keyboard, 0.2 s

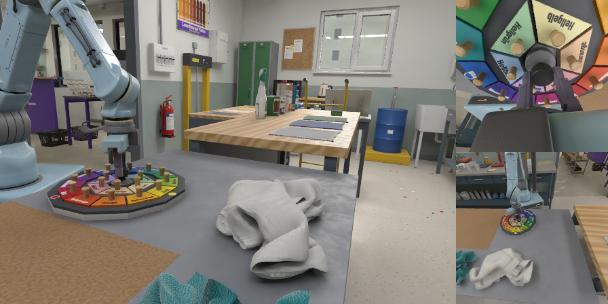R -255 209 689, 1 100 0, 14 0 -99, 29. Base. Camera 268, 1 23 97, 100 -3 0

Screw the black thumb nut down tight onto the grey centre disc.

> d2 f1 w1 e8 x5
